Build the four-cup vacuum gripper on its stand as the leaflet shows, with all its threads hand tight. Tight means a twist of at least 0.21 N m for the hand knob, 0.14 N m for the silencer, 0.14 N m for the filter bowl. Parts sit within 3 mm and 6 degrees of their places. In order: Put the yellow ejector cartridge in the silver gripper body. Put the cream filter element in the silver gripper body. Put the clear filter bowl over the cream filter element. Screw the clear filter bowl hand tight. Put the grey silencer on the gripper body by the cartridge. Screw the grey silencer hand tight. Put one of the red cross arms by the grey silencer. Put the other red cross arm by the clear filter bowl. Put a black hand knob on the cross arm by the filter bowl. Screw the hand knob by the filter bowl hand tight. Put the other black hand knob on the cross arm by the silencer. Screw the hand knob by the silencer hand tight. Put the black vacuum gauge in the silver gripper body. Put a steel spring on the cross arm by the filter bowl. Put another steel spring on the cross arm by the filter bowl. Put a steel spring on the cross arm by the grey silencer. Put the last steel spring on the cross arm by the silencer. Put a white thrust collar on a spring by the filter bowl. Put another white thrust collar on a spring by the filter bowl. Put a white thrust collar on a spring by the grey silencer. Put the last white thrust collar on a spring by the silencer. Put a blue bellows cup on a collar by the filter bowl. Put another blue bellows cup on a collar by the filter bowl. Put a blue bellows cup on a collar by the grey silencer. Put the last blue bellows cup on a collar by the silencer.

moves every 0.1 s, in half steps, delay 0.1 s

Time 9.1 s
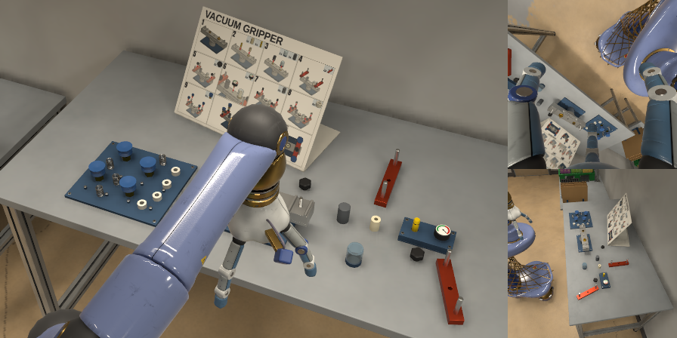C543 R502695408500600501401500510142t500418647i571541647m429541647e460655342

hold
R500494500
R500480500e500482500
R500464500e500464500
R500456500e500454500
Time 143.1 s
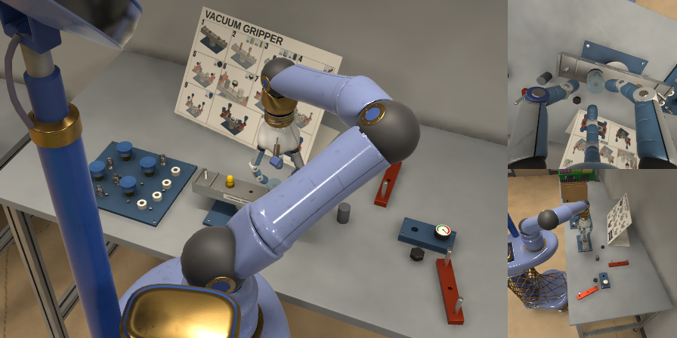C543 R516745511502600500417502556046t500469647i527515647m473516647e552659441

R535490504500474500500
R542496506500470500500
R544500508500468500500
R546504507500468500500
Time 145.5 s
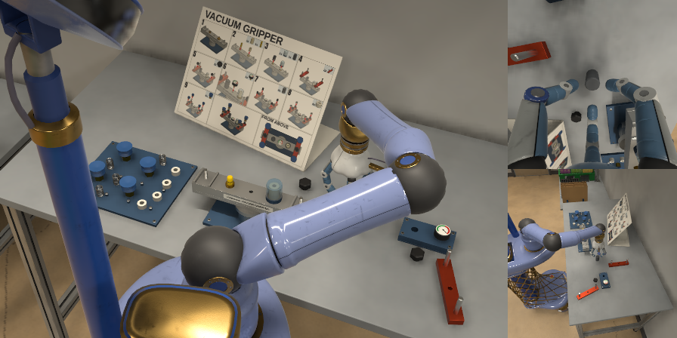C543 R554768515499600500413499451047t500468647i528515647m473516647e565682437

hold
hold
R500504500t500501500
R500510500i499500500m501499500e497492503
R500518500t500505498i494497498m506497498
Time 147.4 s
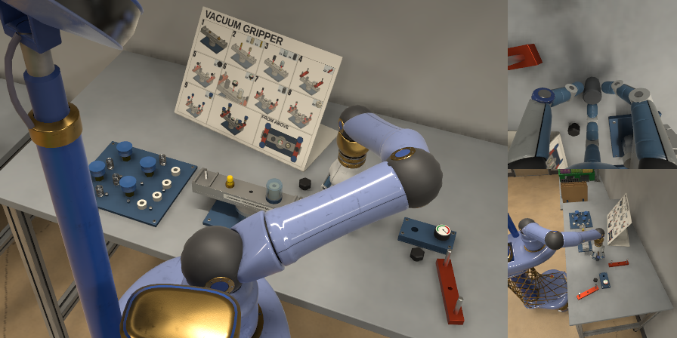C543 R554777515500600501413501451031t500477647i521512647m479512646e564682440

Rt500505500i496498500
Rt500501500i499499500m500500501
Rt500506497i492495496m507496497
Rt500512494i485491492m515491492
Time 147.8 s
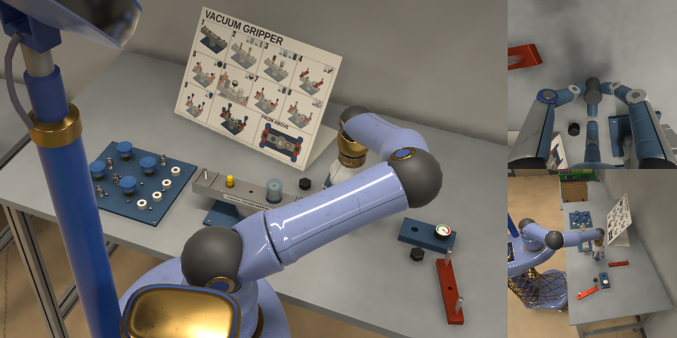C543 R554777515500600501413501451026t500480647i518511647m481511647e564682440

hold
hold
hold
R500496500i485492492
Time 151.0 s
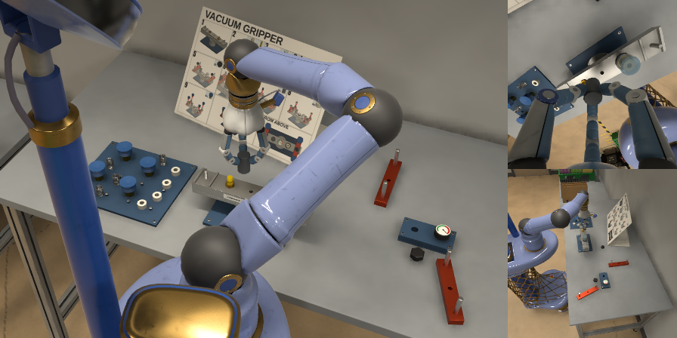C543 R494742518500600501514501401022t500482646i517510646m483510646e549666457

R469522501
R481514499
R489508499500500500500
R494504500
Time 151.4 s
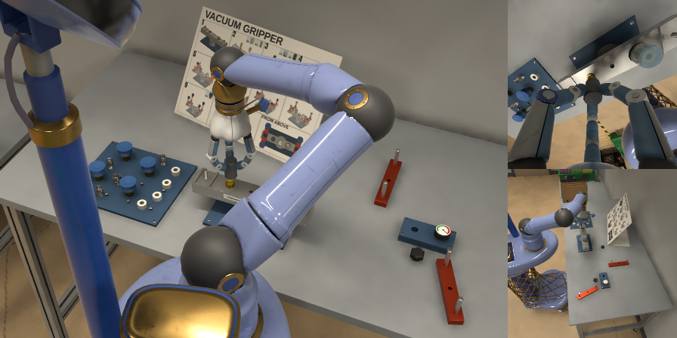C543 R488746518499600501516501401022t500482646i517510646m483510646e547668462

hold
hold
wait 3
R501498502
R501500502
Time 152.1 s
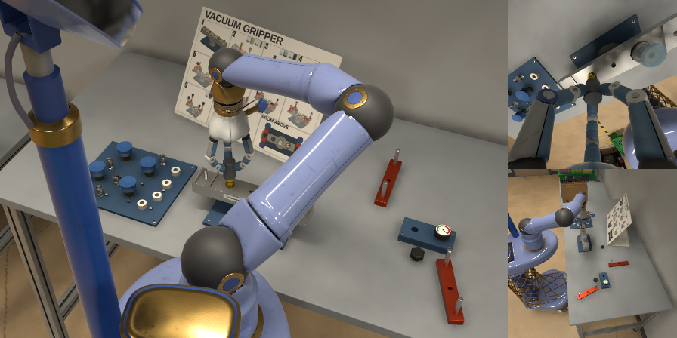C543 R488746518499600501516501401022t500482646i517510646m483510646e547668463

R501502502
R501506502
R501506502
R501508502
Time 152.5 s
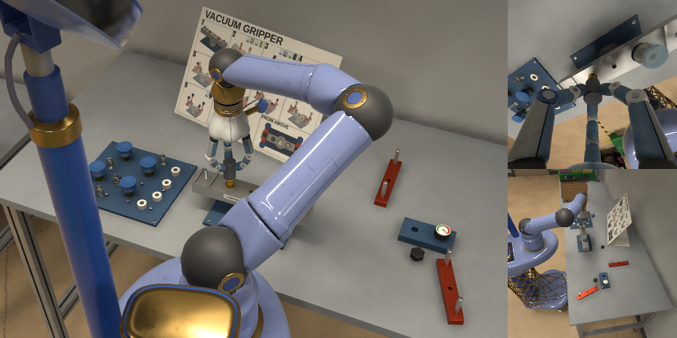C543 R488747518499600501516501401022t500482646i517510646m483510646e547668463

R502510499
R502510499
R500508500
R500508500
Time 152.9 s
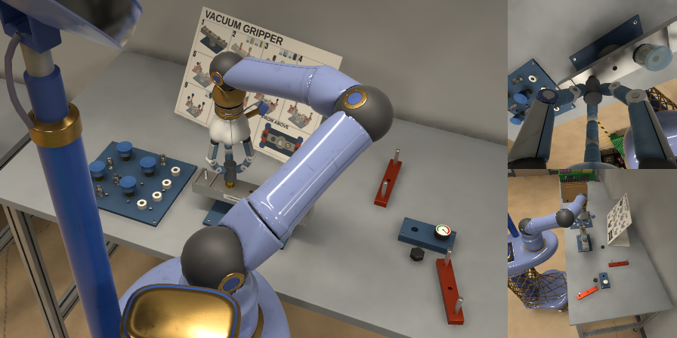C543 R488749519499600501516501401022t500482646i517510646m483510646e547669464

R501508502
R501506502
R500504500
R500502500
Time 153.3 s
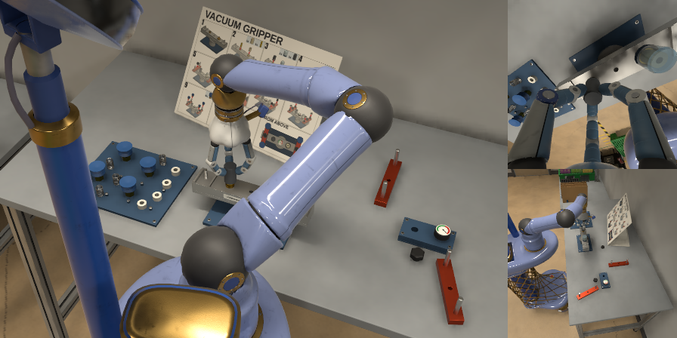C543 R488751519499600501516501401022t500482646i517510646m483510646e547670465

R500502500
R500502500
R500502500
R499502498
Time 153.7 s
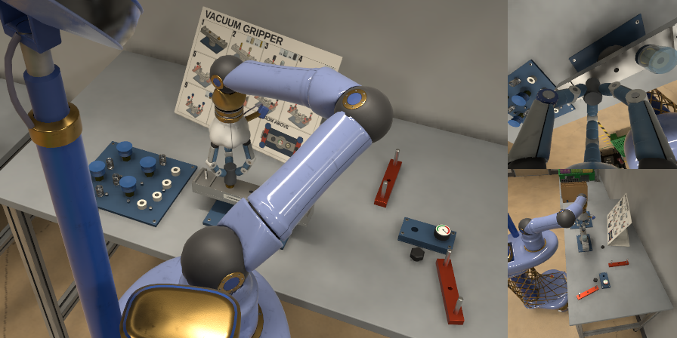C543 R488751519499600501516501401022t500482646i517510646m483510646e547670465

R499504498
hold
R500502500
R500502500
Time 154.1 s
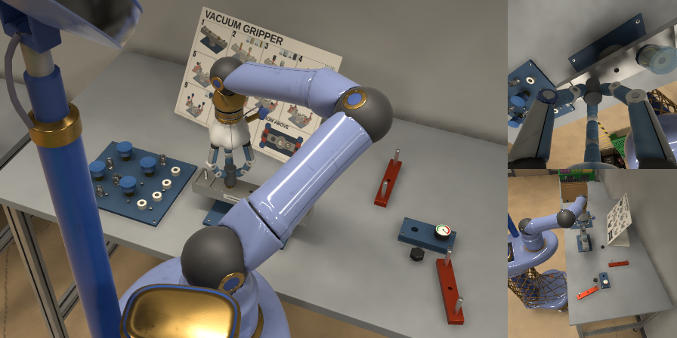C543 R488752519499600501516501401022t500482646i517510646m483510646e547670465

R500502500
R499502498
R499504498
R500504500
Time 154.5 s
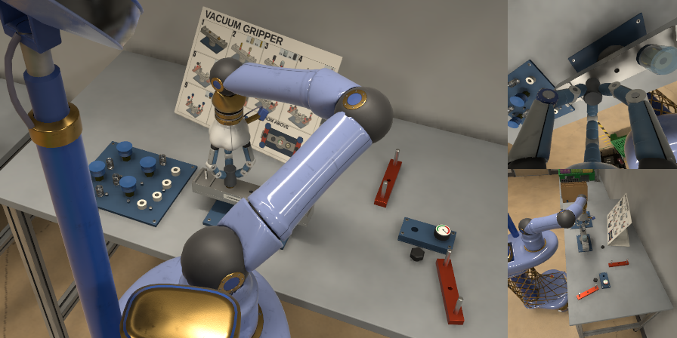C543 R488752518499600501516501401022t500482646i517510646m483510646e547670465

R500504500
R500504500
R502504499i482489489m519489489
R500500500
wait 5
R502500501500510500500
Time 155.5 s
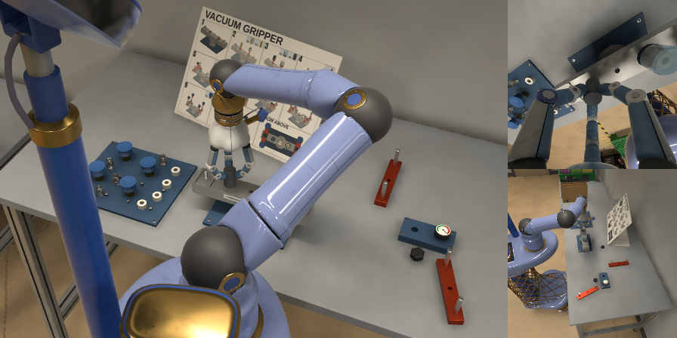C543 R488753518499600501516501401022t500482646i516510646m482510646e547671465

R502500501500524500500
R500500500500546500500
R500500500500566500500
R502500499500586500500
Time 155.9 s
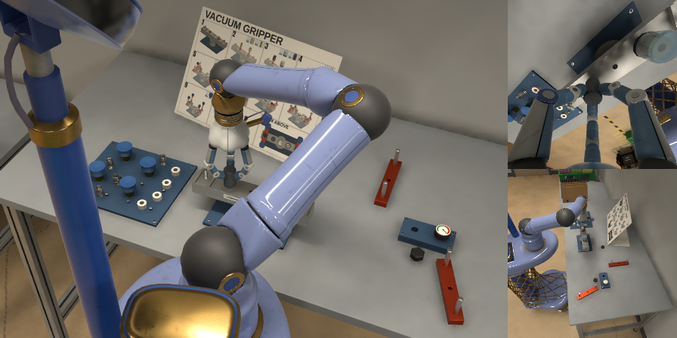C543 R488753519499600501492501400022t500482646i517510646m483510646e546669465

R500500500500598500500
R500500500500600500500
R502500499500602500500
R502500499500602500500
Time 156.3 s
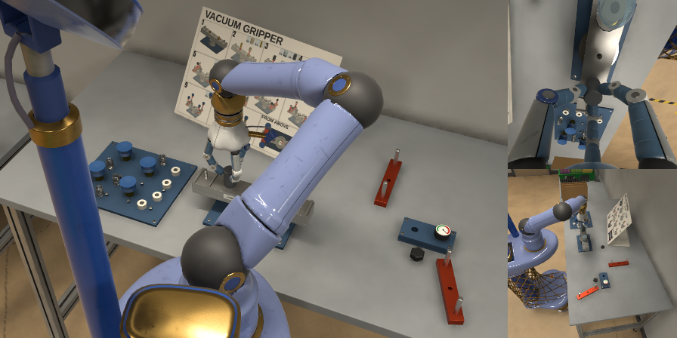C543 R488753520500600501430501429022t500482646i517509646m483510645e542662464

R500500500500602500500
R500498500500602500500
R500498500500602500500
R500498500500602500500
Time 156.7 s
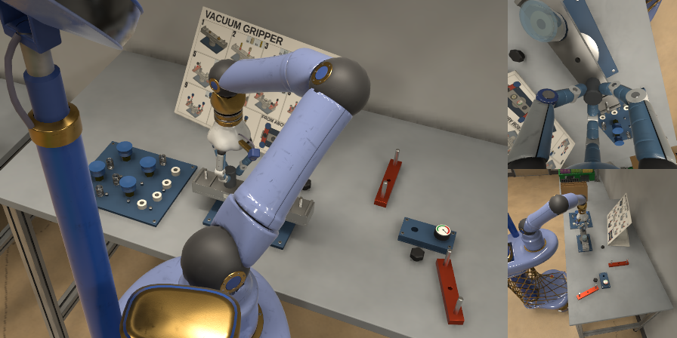C543 R489753520501600501400501496022t500482646i517509646m483510645e535655463

R499500498500602500500
R499500498500602500500i480491489
R500500500500600500500
R500500500500602500500
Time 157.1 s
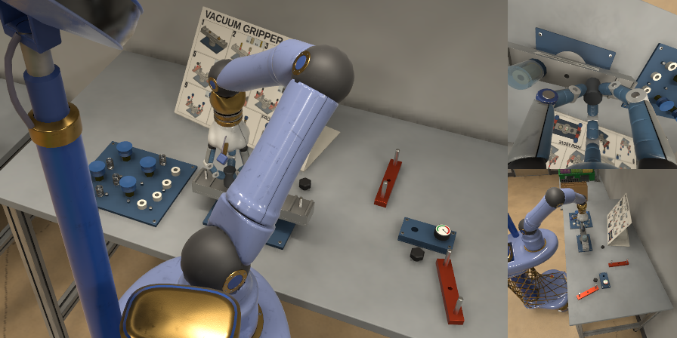C543 R490753520501600500424501565022t500482646i517509646m483510645e528648462

R500500500501602502500e460472493
R500500500500602500500e469480495
R500500500500602500500e487492498
R500500500500602500500e498498499
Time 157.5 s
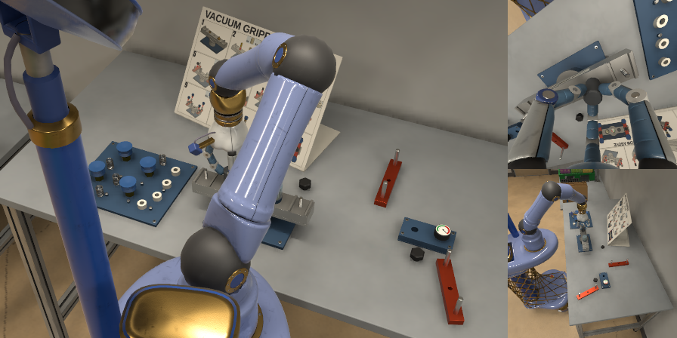C543 R490753520501600499488501599022t500482646i517510646m483510645e521644461

R500498500500602500500e502500499
R500500500500600500500m517487489e504502501
R500500500500602500500e502500499
R501500502500602500500e500498500
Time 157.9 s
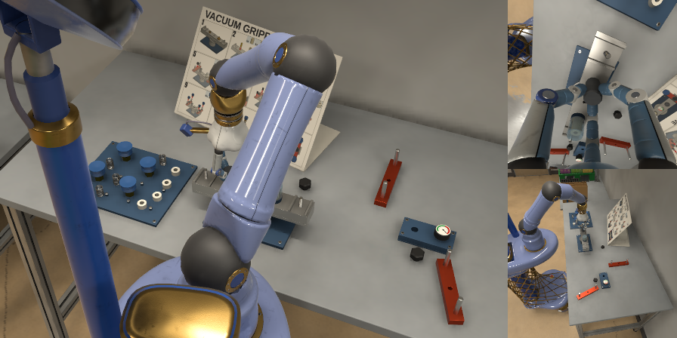C543 R490753519500600499559501581022t500482646i517510646m483510645e521644461

R501500502500602500500e502500499
R500500500500602500500e502502499
R500500500500602500500e499500498
R500500500500592500500e500500500
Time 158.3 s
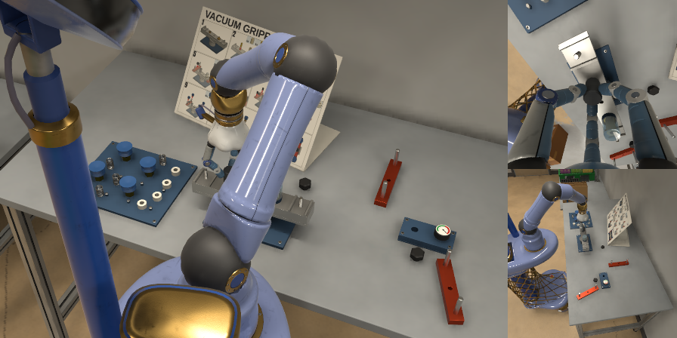C543 R490753518499600499598501519022t500482646i517509646m483510645e521644461

R500500500499578498500e494496500
R500500500499556498500
R500500500502534499500
R500500500502516499500
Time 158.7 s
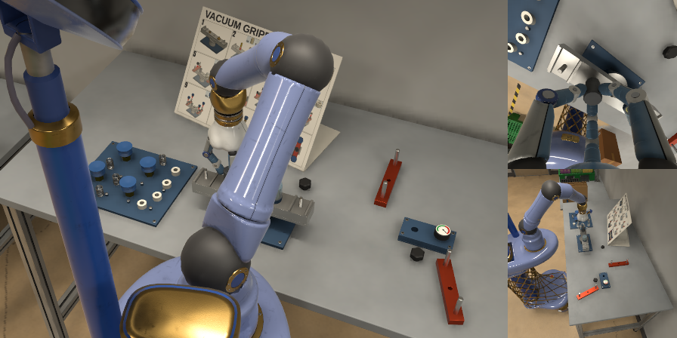C543 R489753518499600499595501469022t500482646i517510646m483510645e520643461

R500500500500506500500
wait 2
Rt500508497i490495496m509494496
Rt500501500i499500500m501500500
Rt500499500i501500500m499500500
Rt500498500i501501500m499500500
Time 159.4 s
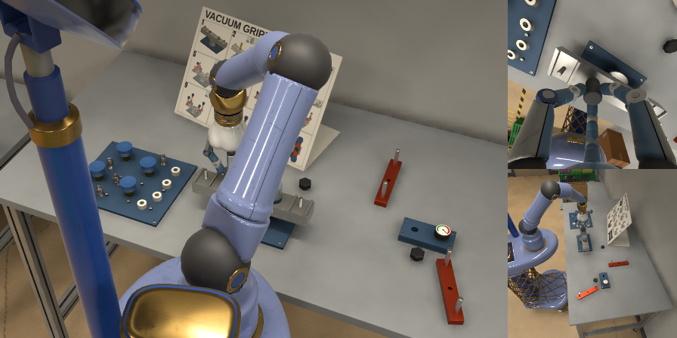C543 R489753518499600500594501465025t500481647i518510646m481511646e519642461

Rt500498499i501501499m499501499
Rt500497500i502501500m498501500
Rt500497500i503502500m497502500
Rt500498500i502501500m498501500
Rt500498500
Rt500498500i501501500m499500500
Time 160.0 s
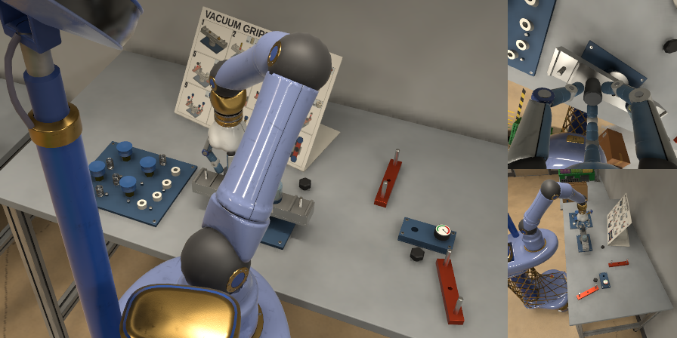C543 R489753518499600500594501465032t500477646i521512646m478512646e519643461

R500498500500488500500m499501501
R500498500500468500500
R500500500500440500500i501500501
R500502500500412500500t500499500
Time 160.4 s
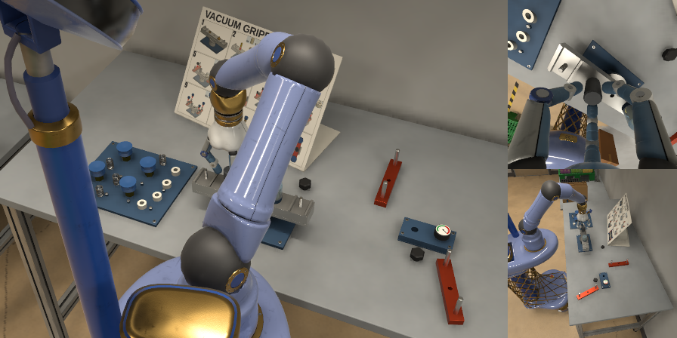C543 R489753518499600499598501480035t500475646i522513646m477513647e520643461

R500500500500396500500
R500500500500390500500
R500500500500390500500
R502500499500390500500
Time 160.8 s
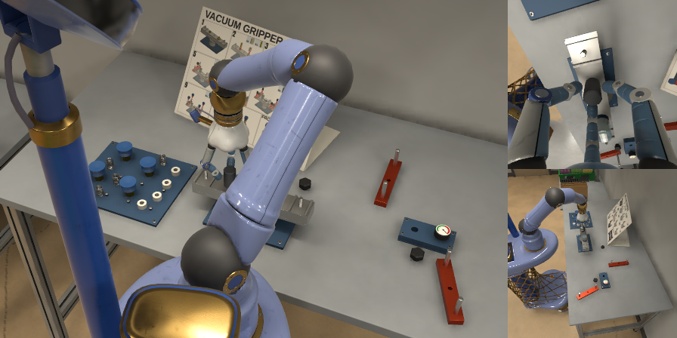C543 R490753519500600499585501553036t500474646i523513647m477513647e528648462

R502500499500390500500
R500500500500392500500
R500500500500390500500
R502500499500392500500
